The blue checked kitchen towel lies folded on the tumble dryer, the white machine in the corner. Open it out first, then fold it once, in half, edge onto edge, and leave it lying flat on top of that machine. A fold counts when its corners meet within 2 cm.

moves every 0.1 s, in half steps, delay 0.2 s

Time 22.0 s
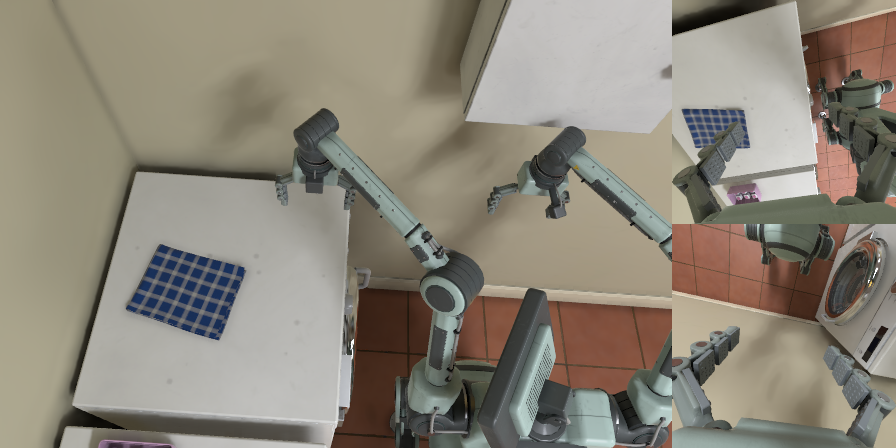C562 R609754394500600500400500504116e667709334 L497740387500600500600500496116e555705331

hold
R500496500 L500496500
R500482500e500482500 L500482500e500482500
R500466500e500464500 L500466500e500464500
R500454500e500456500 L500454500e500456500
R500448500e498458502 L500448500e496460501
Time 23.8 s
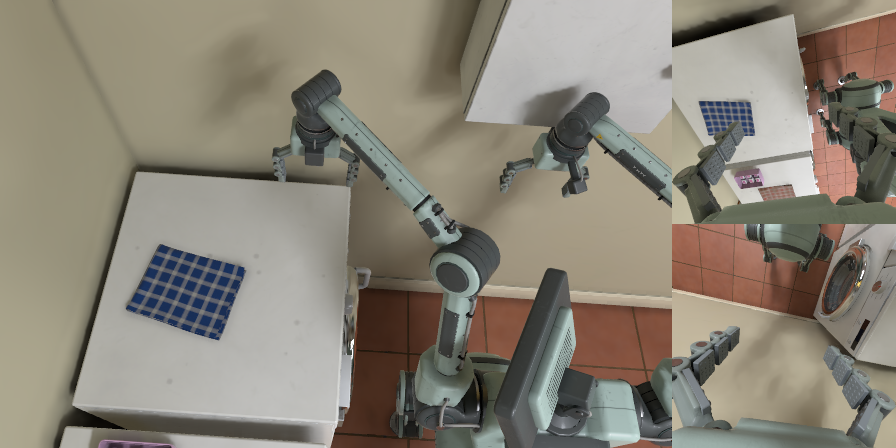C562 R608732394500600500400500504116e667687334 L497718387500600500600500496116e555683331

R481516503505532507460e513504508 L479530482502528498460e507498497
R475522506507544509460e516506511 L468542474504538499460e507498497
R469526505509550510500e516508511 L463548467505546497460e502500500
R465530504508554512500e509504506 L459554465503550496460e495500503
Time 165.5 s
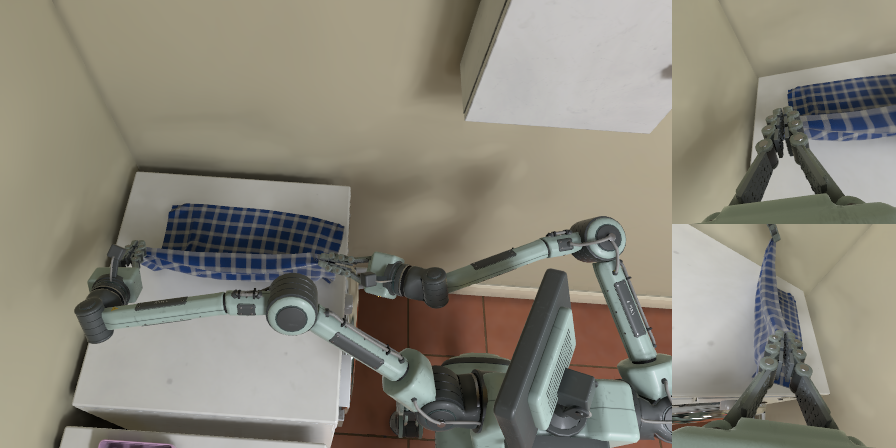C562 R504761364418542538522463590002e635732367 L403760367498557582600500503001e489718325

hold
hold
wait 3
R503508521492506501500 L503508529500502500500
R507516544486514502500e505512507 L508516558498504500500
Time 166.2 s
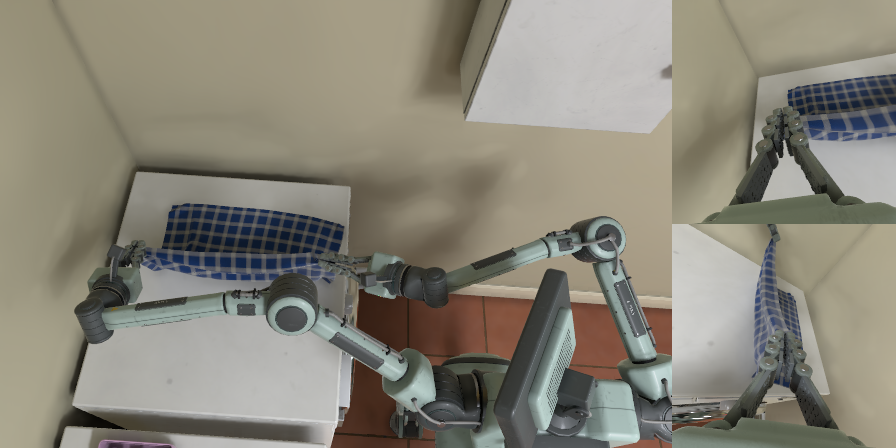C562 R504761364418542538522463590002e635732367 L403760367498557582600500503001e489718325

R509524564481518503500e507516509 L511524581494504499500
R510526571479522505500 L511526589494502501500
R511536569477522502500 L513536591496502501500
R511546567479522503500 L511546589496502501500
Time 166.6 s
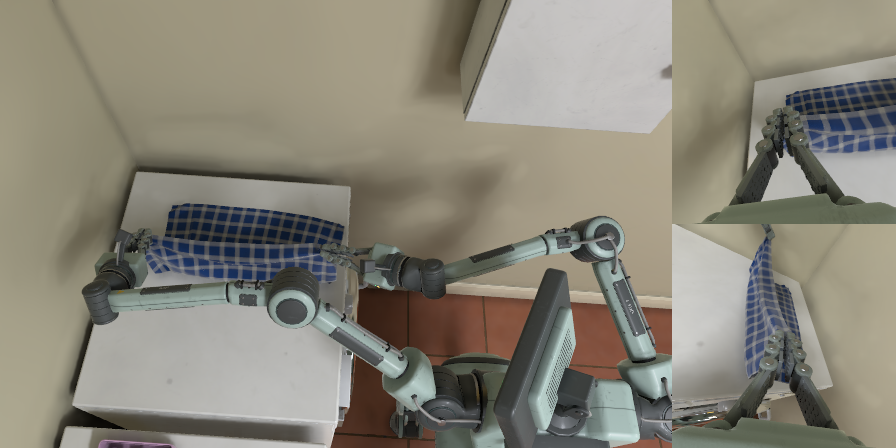C562 R506764374421546542533473591002e637736369 L405764381500559581600499500001e490721332

R509552564481522503500 L510552585496502501500
R509556564481520503500 L511554581496502499500
R508556558481518503500 L510556575496502499500
R509552554483516503500 L509556568496502501500
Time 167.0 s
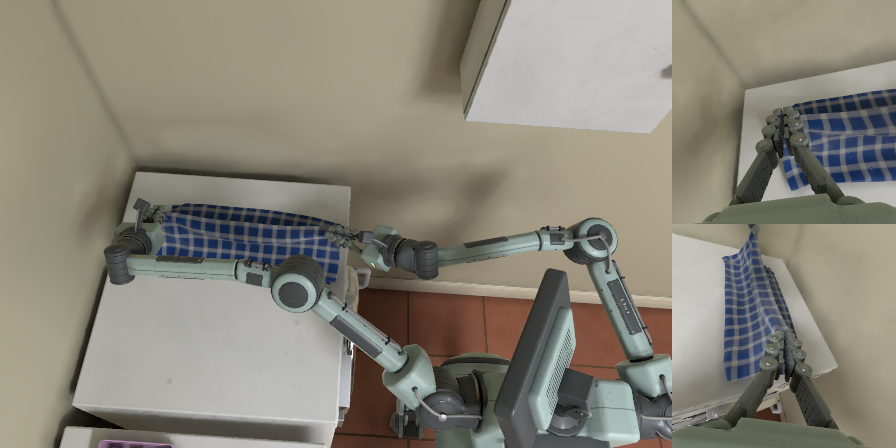C562 R508773387427550546546487588002e637742371 L407772398501561579600500499001e491727338

R506546546488514502500e495526503 L506548558
R506540537492510501500e496518501 L505540545498502500500
R503536519496506499500e496518501 L502536525
R501534506498502500500e498518502 L501534506
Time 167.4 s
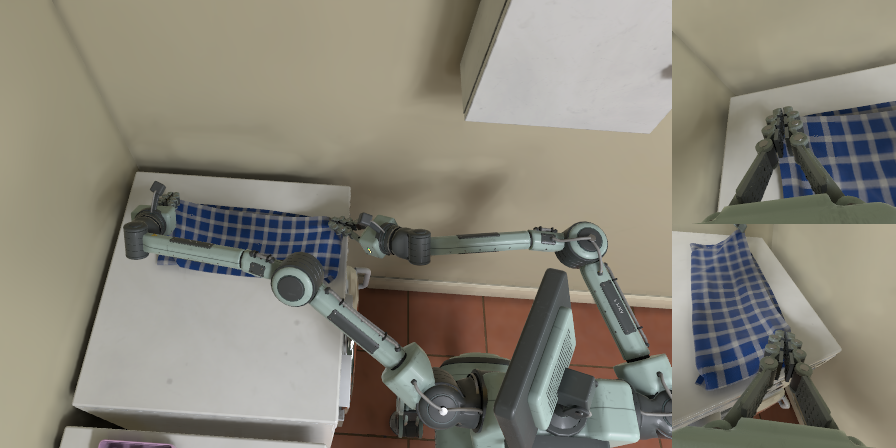C562 R509785399432555548557499582002e636750373 L409784413502564577600500497001e490737344

R499528496e498516502 L503528496
R497524491e500510500 L503524492
R499514494 L503514494
hold
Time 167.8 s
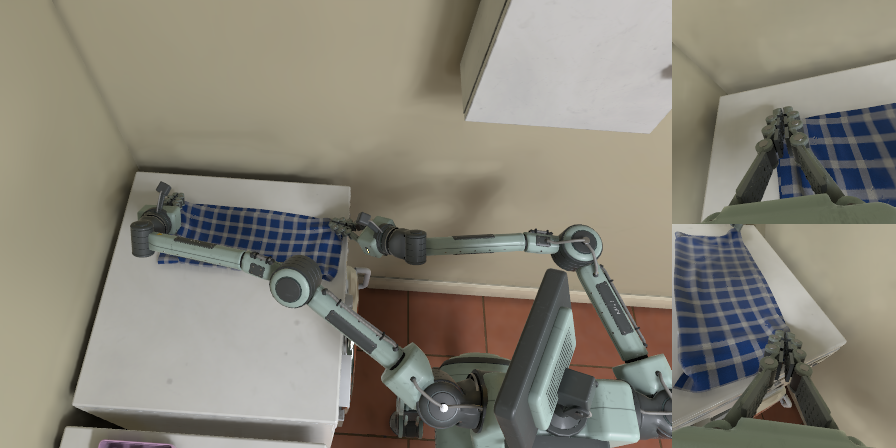C562 R510792402433556548559500581002e636754373 L410792416503564577600500497001e489742345

L500498500
hold
hold
R500500500
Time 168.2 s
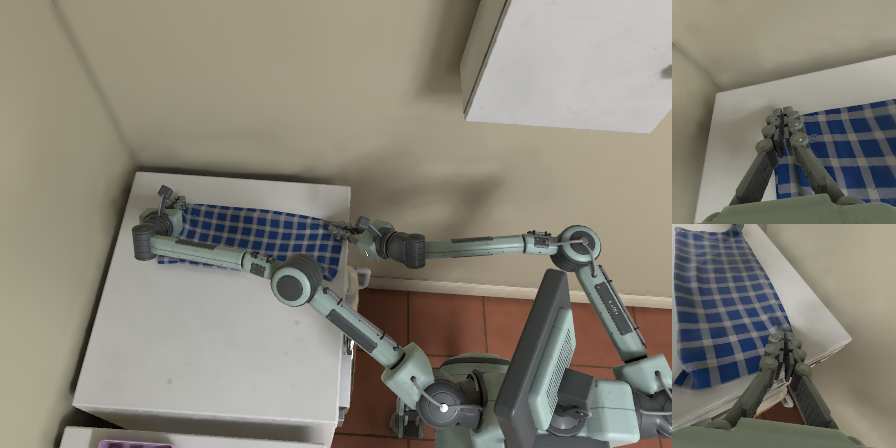C562 R509794401433556548559500581002e635755373 L410793416503564577600500497001e489742345

R500504500 L500506498
R500514500 L498516498
R500518500 L496518497
R500514500 L498514498
R500508500500500500529 L500506498500500500529
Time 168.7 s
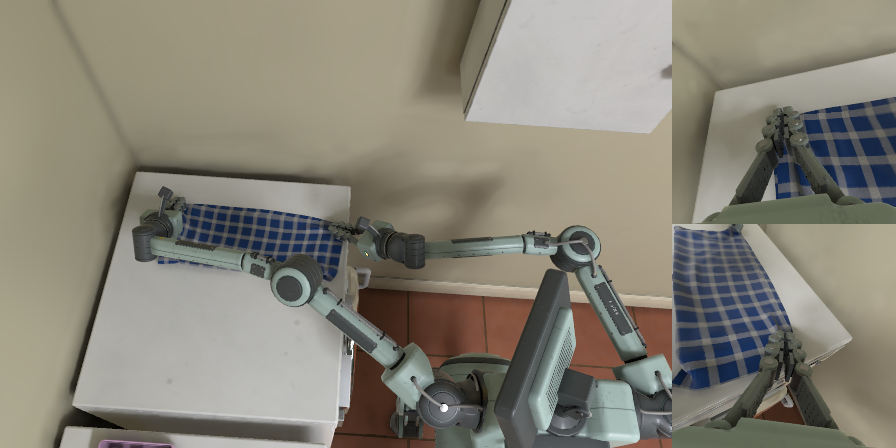C562 R509795401433556549559500581002e635755373 L410795415503564577600500497001e489743345

L500502500
hold
R500502500
hold
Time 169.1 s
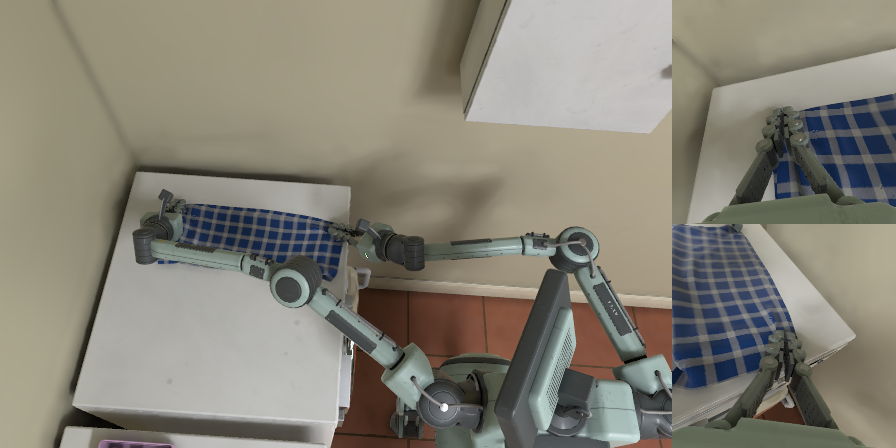C562 R509797401433556549559500581002e635757373 L409797415503564577600500497003e489744345

hold
L500504500
hold
R502504502 L498504500
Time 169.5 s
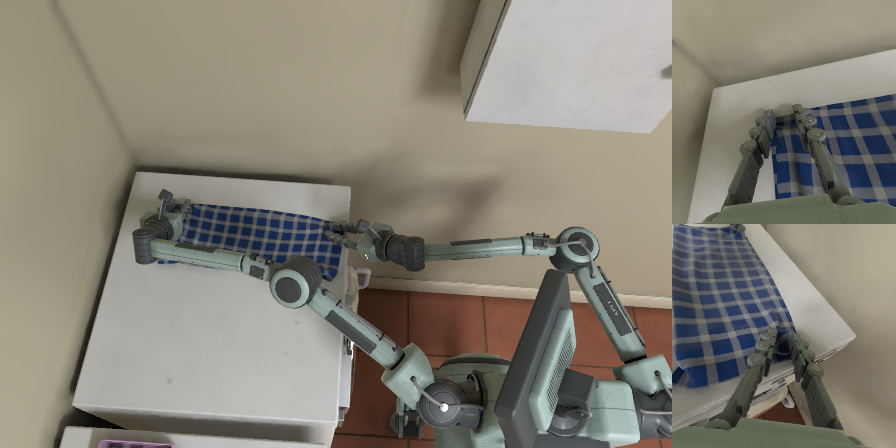C562 R509797401433556549559500581030e635757373 L409796415503564577600500497030e489744345

R503504505 L494504501
R505504507 L492504501
R505504509 L490504500
R505502507 L490504500
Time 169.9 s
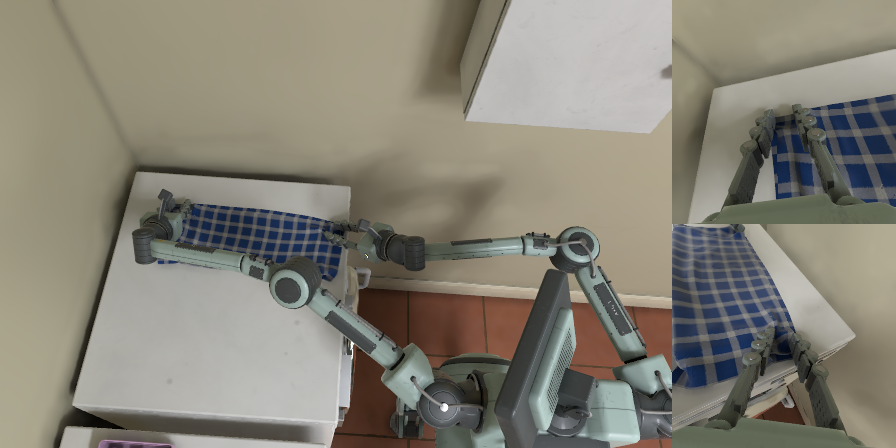C562 R510797401433556548559500581030e636757373 L409796415503564577600500497030e488745345

hold
L498502500
R500498502 L498500500
R500490502 L498492502
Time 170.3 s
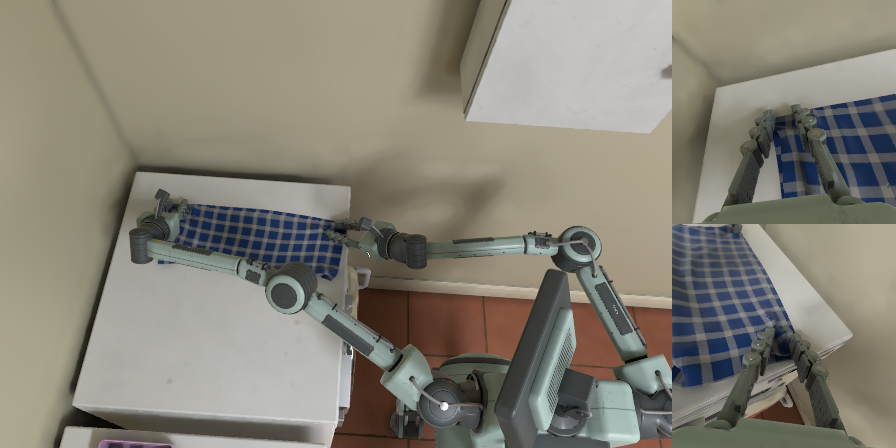C562 R511797402433556548559500581030e637757374 L408796415503564577600499497030e486747343

R500478502 L500478502
R504464499 L501462496
R513450496 L500448488
R528440491500500500529 L494434475500500500529
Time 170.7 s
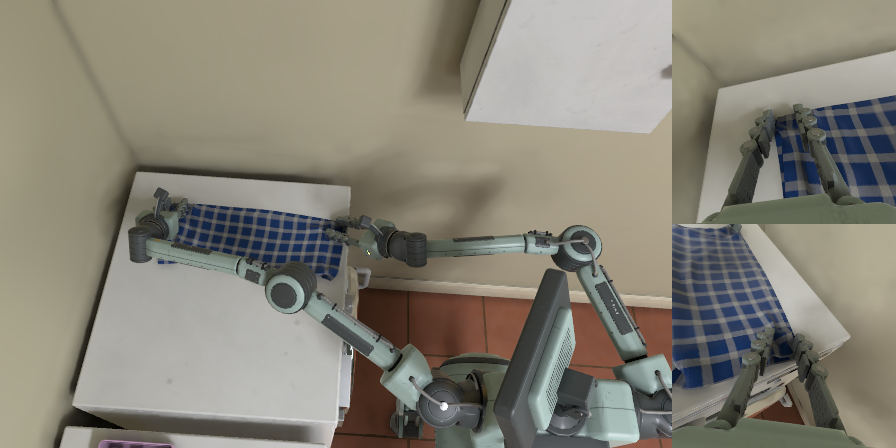C562 R511795402433556548559500581031e637755374 L407794415503564577600499497031e487746343

R547434484 L487422457
R564432480e561456508 L482422440
R573438476e570456506 L479432430
R573452476e568466503 L480448428
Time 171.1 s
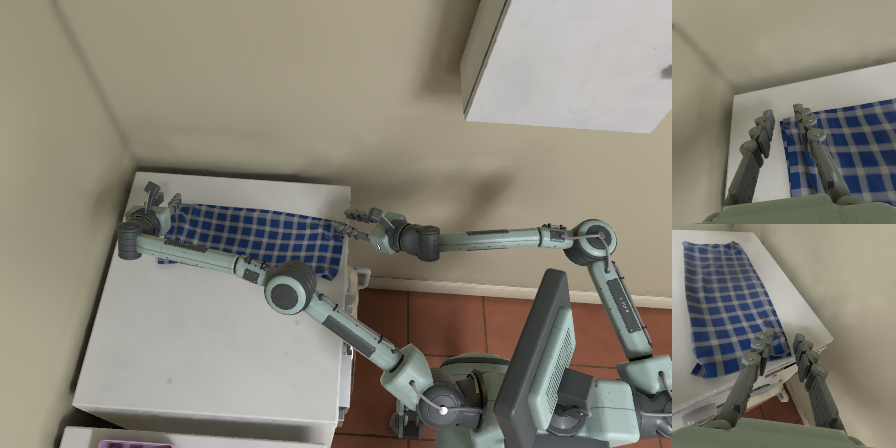C562 R519780400433556549559500581037e647746375 L405778408503564577600500497031e486737337

R566466479e562478502 L480462426
R547478484e547482500 L487474445
R524490492e520492499 L494490475
R504500499
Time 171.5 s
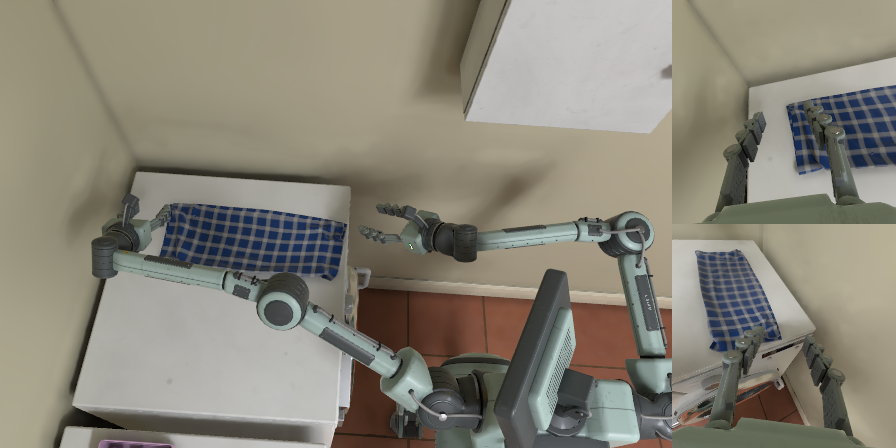C562 R532771395433556549559500581060e658741376 L402768393503564577600499497060e484733330

hold
hold
hold
hold
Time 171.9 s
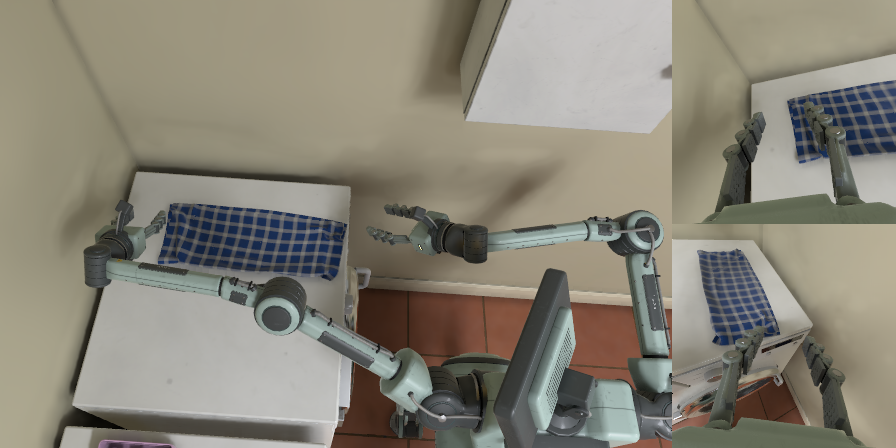C562 R535770394433556548559500581060e661740376 L401767390503564577600499497060e483732329

hold
hold
hold
hold
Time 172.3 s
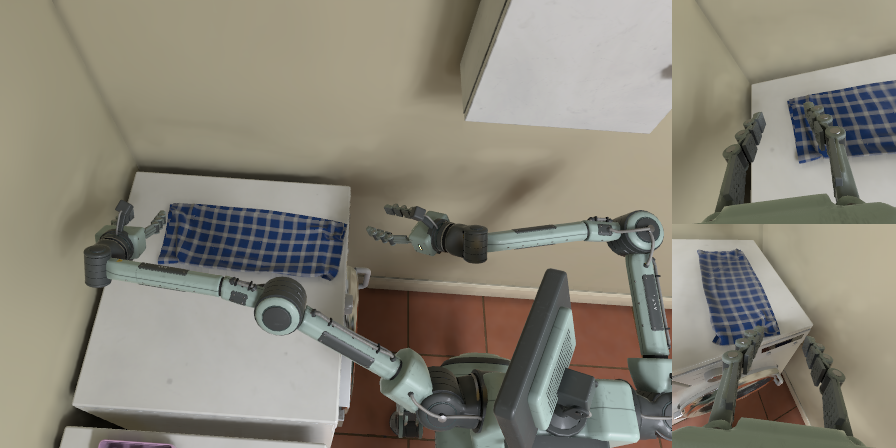C562 R535770394433556548559500581060e661740376 L401766390503564577600499497060e483732329

hold
hold
hold
hold
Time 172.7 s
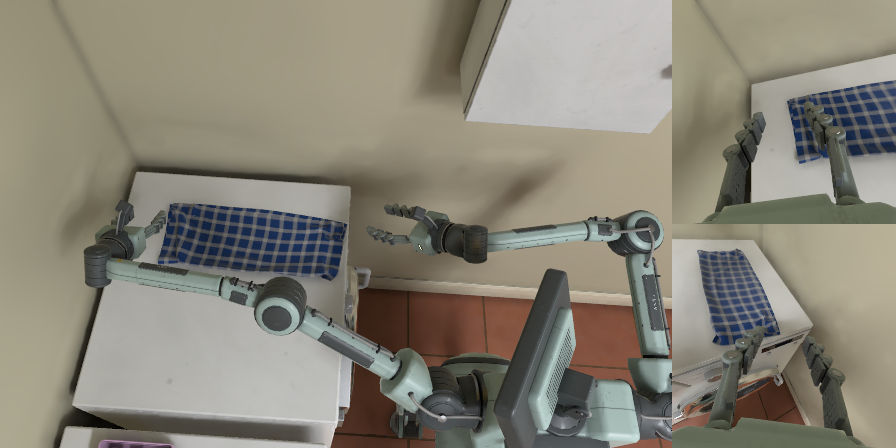C562 R535770394433556548559500581060e661740376 L401766390503564577600499497060e483732329

done
